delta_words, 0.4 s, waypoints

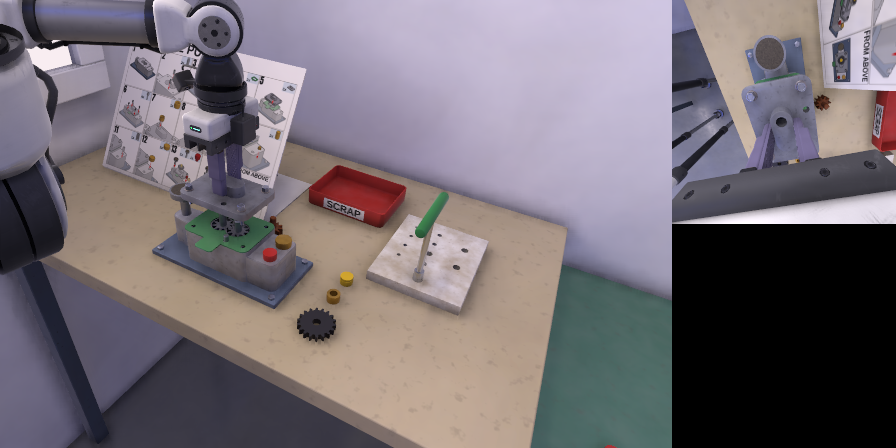R -140 362 602, -1 100 0, 44 0 90, 26. Base. Camera 517, 4 58 81, 100 -7 0

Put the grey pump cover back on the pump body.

R down 9 near 1 tipaway 0 close 26
